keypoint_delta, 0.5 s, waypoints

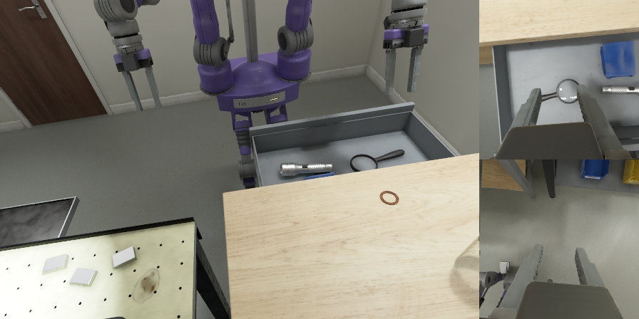R -294 373 618, 3 97 -26, -99 0 -10, 40. L 353 387 593, 3 94 -34, -99 0 -10, 44. Camera 682, -8 70 71, 99 12 0

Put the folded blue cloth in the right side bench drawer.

R500500500 L369625446502497492502497493
